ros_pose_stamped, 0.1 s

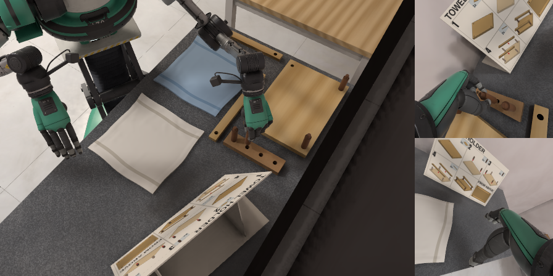R 456 -198 213, 0 0 -100, 100 0 0, 96, tips 15 -12 123, 21 106 124, 4 106 125, -13 107 122, -28 104 102. L 619 268 103, -1 0 -100, -97 24 0, 6, tips 15 -32 124, 16 -62 125, 6 -45 63, -10 -43 56, -22 -42 51. Base. Camera 1093 -113 1077, -46 23 -86, 46 89 0
right_pose: {position: {x: 0.4558, y: -0.1984, z: 0.2126}, orientation: {x: -0.707, y: -0.707, z: 0.000, w: 0.000}}
right_gripper: {position: 0.0960}
right_thumb: {thumb_x: 0.0150, thumb_y: -0.0119, thumb_z: 0.1231}
right_index: {index_x: 0.0211, index_y: 0.1056, index_z: 0.1242}
right_middle: {middle_x: 0.0040, middle_y: 0.1062, middle_z: 0.1253}
right_ring: {ring_x: -0.0125, ring_y: 0.1067, ring_z: 0.1216}
right_little: {little_x: -0.0282, little_y: 0.1043, little_z: 0.1022}
left_pose: {position: {x: 0.6187, y: 0.2676, z: 0.1033}, orientation: {x: 0.616, y: -0.788, z: 0.000, w: 0.004}}
left_gripper: {position: 0.0064}
left_thumb: {thumb_x: 0.0154, thumb_y: -0.0323, thumb_z: 0.1240}
left_index: {index_x: 0.0155, index_y: -0.0625, index_z: 0.1253}
left_middle: {middle_x: 0.0064, middle_y: -0.0450, middle_z: 0.0630}
left_ring: {ring_x: -0.0101, ring_y: -0.0427, ring_z: 0.0563}
left_little: {little_x: -0.0219, little_y: -0.0416, little_z: 0.0513}
base: {forward: 0.0000, left: 0.0000, turn_left: 0.000}

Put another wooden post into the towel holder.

right_pose: {position: {x: 0.4558, y: -0.1985, z: 0.2126}, orientation: {x: -0.707, y: -0.707, z: 0.000, w: 0.000}}
left_pose: {position: {x: 0.6191, y: 0.2676, z: 0.1103}, orientation: {x: 0.616, y: -0.788, z: 0.000, w: 0.004}}
left_gripper: {position: 0.0000}
left_thumb: {thumb_x: 0.0159, thumb_y: -0.0378, thumb_z: 0.1226}
left_index: {index_x: 0.0159, index_y: -0.0569, index_z: 0.1239}
left_middle: {middle_x: 0.0064, middle_y: -0.0440, middle_z: 0.0652}
left_ring: {ring_x: -0.0101, ring_y: -0.0415, ring_z: 0.0581}
left_little: {little_x: -0.0208, little_y: -0.0406, little_z: 0.0530}
base: {forward: -0.0001, left: -0.0001, turn_left: 0.000}
